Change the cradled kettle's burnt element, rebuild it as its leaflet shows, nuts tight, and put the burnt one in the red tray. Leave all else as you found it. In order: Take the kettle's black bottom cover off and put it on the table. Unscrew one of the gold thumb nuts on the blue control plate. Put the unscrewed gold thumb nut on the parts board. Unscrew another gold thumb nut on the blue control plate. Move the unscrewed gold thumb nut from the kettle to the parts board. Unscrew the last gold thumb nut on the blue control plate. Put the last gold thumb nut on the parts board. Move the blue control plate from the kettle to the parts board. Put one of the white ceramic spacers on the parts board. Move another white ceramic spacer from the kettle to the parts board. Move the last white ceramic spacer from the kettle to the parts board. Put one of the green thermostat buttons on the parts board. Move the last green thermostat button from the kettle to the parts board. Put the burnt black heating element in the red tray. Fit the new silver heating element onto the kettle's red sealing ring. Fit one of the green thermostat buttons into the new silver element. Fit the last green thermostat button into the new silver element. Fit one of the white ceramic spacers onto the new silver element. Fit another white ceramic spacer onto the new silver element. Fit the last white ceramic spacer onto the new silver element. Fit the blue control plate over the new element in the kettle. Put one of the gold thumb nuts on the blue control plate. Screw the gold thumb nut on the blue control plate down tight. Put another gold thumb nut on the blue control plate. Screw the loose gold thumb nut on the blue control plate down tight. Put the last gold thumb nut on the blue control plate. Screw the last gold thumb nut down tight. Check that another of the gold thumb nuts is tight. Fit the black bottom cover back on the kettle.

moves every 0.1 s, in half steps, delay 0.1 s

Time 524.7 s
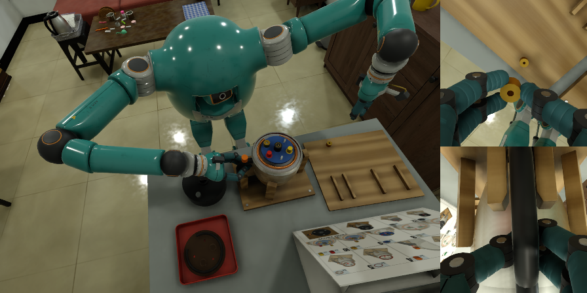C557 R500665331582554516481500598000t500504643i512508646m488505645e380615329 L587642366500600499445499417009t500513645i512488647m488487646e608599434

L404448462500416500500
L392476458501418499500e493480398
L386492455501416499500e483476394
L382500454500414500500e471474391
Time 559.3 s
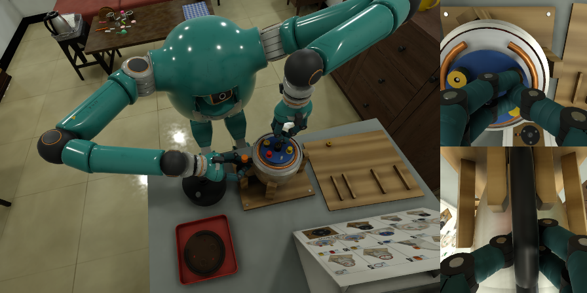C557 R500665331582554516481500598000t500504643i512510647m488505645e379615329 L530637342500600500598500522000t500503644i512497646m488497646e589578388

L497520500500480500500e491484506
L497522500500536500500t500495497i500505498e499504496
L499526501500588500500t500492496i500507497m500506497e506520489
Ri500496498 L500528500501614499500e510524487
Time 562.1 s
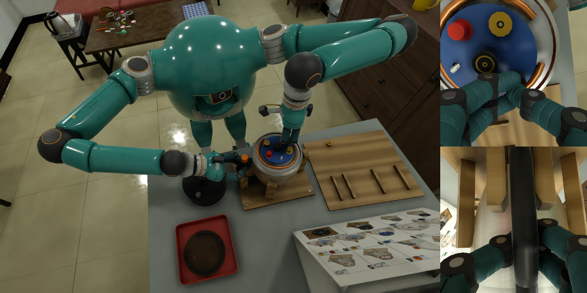C557 R500665331582554516481500598000t500504643i512510647m488505645e380615329 L530639342500600500523500597000t500502644i512498645m488497646e593594380

Rm500491496 L499526499501564499500
Rt500508495 L500526500503546500500t500496499e504512499
L500526500503542500500i500504499m500504498
Ri500495498 L500526500503540500500t500495498i500505499
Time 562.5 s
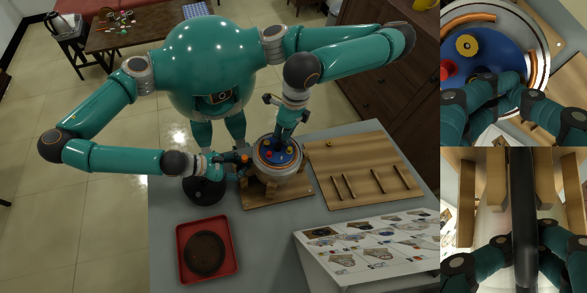C557 R500665331582554516481500598000t500504643i512510647m488505645e380615329 L530639342500600499569500572000t500502644i512497645m488497646e593596379

L500526500501540499500m500505497e503536486
L501514499501532499500t500493497i500506498m500506497e502548479
L501496499t500495498i500505499m500504498e497530483
L501488499
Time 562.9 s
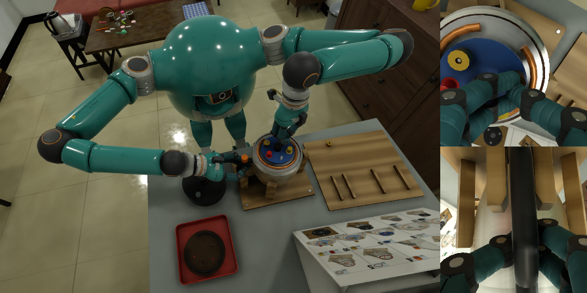C557 R500665331582554516481500598000t500504643i512510647m488505645e380615329 L530639342500600500585500552000t500502644i512497645m488497646e593601376

L500490500500502500500t500496499i500504499
Lt500497499m500503499
L500500500
Lt500499499i500502499m500502499
hold
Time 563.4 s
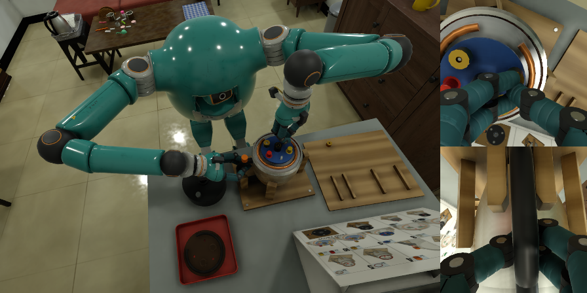C557 R500665331582554516481500598000t500504643i512510647m488505645e379615329 L530637342500600500586500550000t500503644i512497646m488497646e593602375

Lt500498499
L499500499500496500500t500497499i500503499m500503499
L499496499500474500500t500500499i500499499m500500499
L497490500500444500500t500508501i500492500m500493500
L499490501497416500500t500514501i500487500m500488500
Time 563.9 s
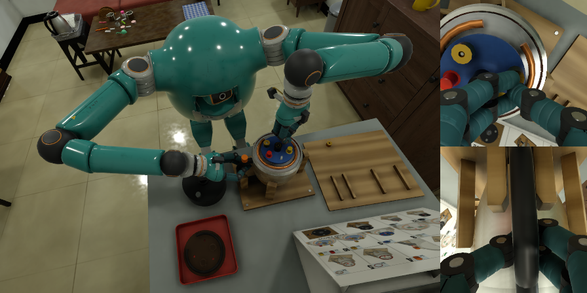C557 R500665331582554516481500598000t500504643i512510647m488505645e379615329 L530636342500600500579500562000t500503644i512497646m488496646e593602376

Rm500490495 L500496500497400500500t500514502m500488501e501478513
L500500500500392500500i500492501
L497498500500390500500
L497498500499390499500t500501500
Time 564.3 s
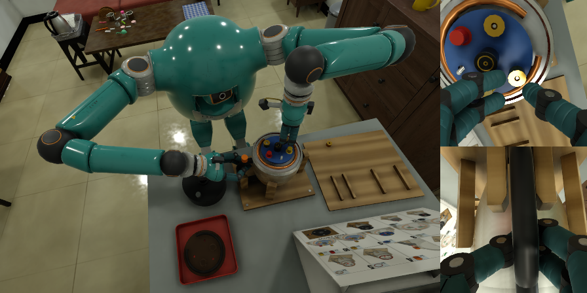C557 R500665331582554516481500598000t500504643i512510647m488505645e380615329 L530635342500600500505500600016t500517646i512484647m488484647e593597378

L499498501499390499500e498480510
L500500500499390499500
L499500499497392497500
L497500500499390499500e496480507
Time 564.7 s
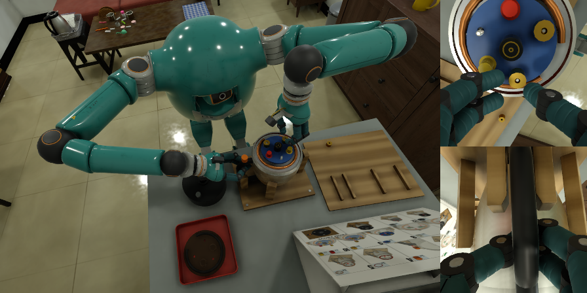C557 R500665331582554516481500598000t500504643i512510647m488505645e379615329 L530635342501600499438501578016t500517646i512484647m488484647e593594379

L497498500499390499500
Rt500508495 L500498500499390499500
L499500499499390499500
L499498499500390497500e494480506
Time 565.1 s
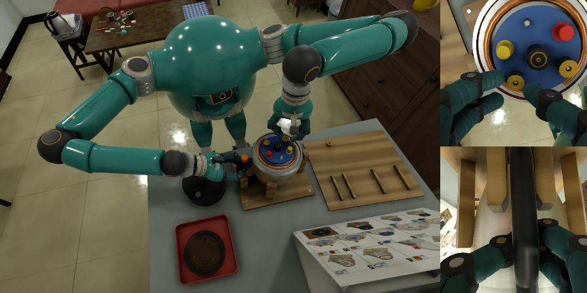C557 R500665331582554516481500598000t500504643i512510647m488505645e380615329 L530635342502600500400502508016t500517646i512484647m488484647e592591380

L497498500500390497500
L499498501500390497500
L500500500501390499500
L499500499501390499500e497484508
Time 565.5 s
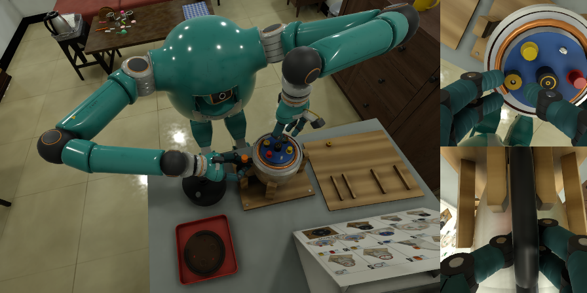C557 R500665331582554516481500598000t500504643i512510647m488505645e380615329 L530635342502600502427503432016t500517646i512484647m488484647e591587381

L499500499500392497500
L499498501500392497500
L500498500501390499500e501486513
L500498500500390500500
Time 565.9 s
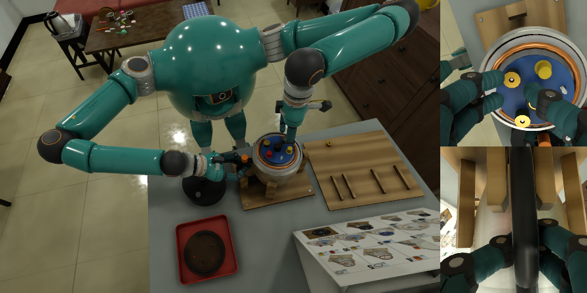C557 R500665331582554516481500598000t500504642i512510647m488505645e380615329 L530634342500600504511505401016t500517646i512484647m488484647e590584384

L497498500500390500500
L499500501501390499500e501486516
L500500500501396499500
L499500501500432500500
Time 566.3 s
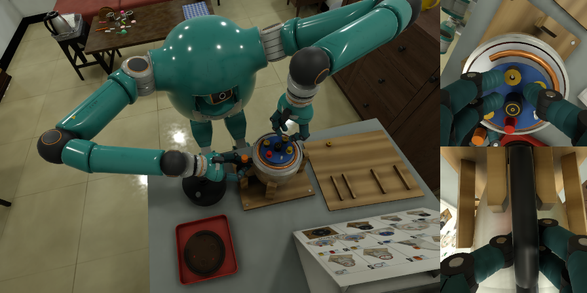C557 R500665331582554516481500598000t500504642i512510647m488505645e380615329 L530634342496600503579505439016t500517646i512484647m488484647e591581387

L497500500500474500500
hold
L499500499500500500500
hold
hold
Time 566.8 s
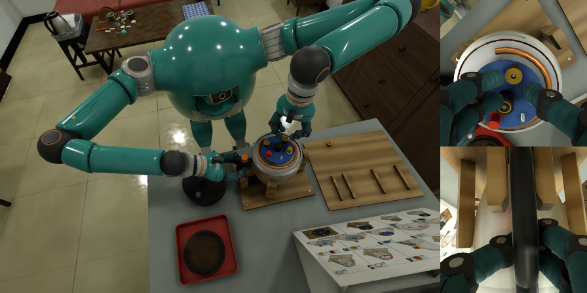C557 R500665331582554516481500598000t500504642i512510647m488505645e380615329 L530634342496600503586505449016t500517646i512484647m488484647e591581387

hold
L501500501
hold
hold
L497500500
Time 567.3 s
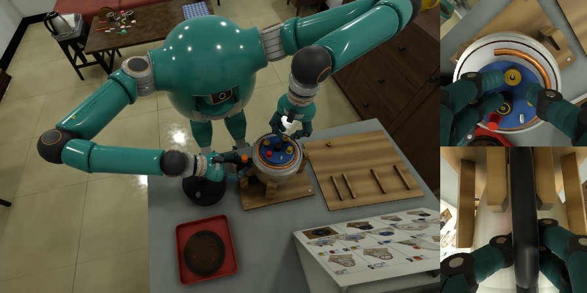C557 R500665331582554516481500598000t500504642i512510647m488505645e380615329 L531634342496600503586505449016t500517646i512484647m488484647e591581388

hold
hold
R493498499
hold
R492498497
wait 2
L500514500
L503528503500498500500
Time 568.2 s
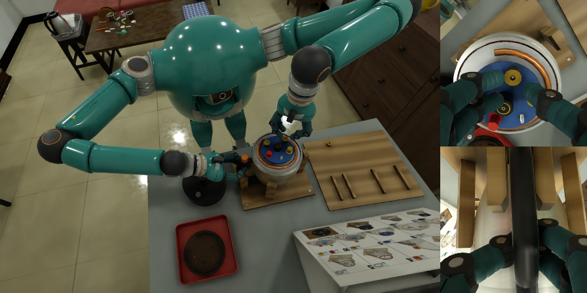C557 R500665331582554516481500598000t500504643i512510647m488505645e379615329 L530635342496600502586505449016t500517646i512484647m488484647e591581388

L503534503
L499530501
L497518500
hold
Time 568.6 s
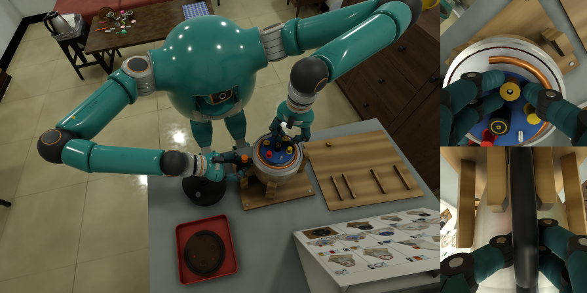C557 R500665331582554516481500598000t500504643i512510647m488505645e379615329 L531641343495600503586505449016t500517646i512484647m488484647e592583387

hold
Lt500495500i500505500m500506500
hold
Lt500495500i500506500
Lt500499500i500501500m500502499
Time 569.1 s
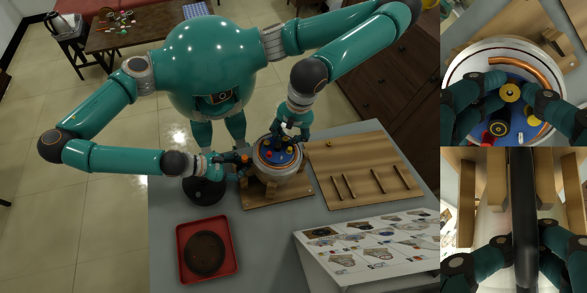C557 R500665331582554516481500598000t500504643i512510647m488505645e379615329 L531641343495600503586505449011t500514646i512486647m488486647e592583387

Lt500494497i500505498m500506497
Lt500489495i500509496m500510496
Lt500485493i500512495m500513495
Lt500488495i500510496m500511496
Lt500491496i500507497m500509497
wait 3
Lt500484492i500513494m500514494
L500500500500504500500t500475486i500520490m500521490
L500500500500524500500t500474485i500521490m500523489
L500500500500546500500
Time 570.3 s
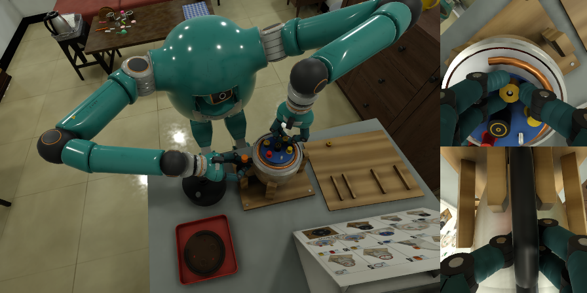C557 R500665331582554516481500598000t500504643i512510647m488505645e379615329 L531642343495600503586505449006t500511645i512489646m488488647e592583387

L501500501500556500500t500472483i500524488m500525487e497500497
R492500497 L501498501500554500500t500469480i500526486m500528485
L501498501501534499500t500466476i500528484m500531482
L501498501501514499500i500525485
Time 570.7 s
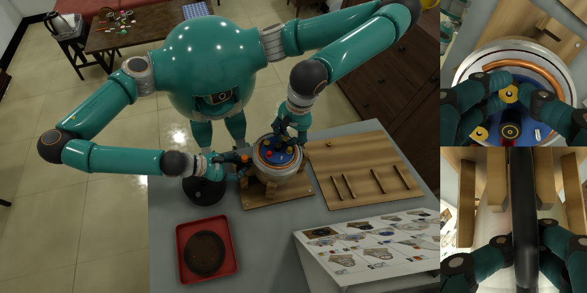C557 R500665331582554516481500598000t500504643i512510647m488505645e379615329 L531642342496600504559505420004t500511644i512492645m488488647e592584386

Li500524486m500531483
Lt500467477
L501498504500506497500
L500498503500526497500
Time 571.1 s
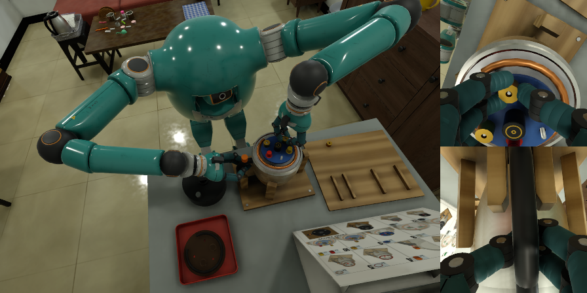C557 R500665331582554516481500598000t500504643i512510647m488505645e379615329 L531642342496600504557506418003t500510644i512492645m488488647e592584386

L499498501500546497500
Ri500495498 L499498499500556500500
L499498499500556500500
L500498500500536497500
